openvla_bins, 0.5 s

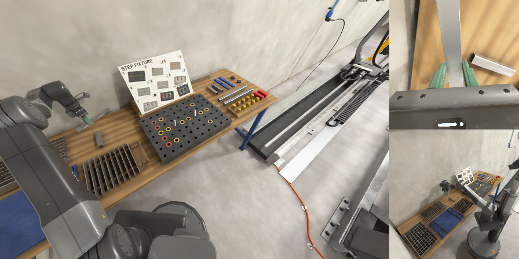R -654 -48 795, 0 62 78, 86 41 -32, 31. Base. Head -86 52. Camera 663, 0 -62 -79

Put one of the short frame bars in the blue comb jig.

155 134 118 129 115 110 52 128 128 128 128 128
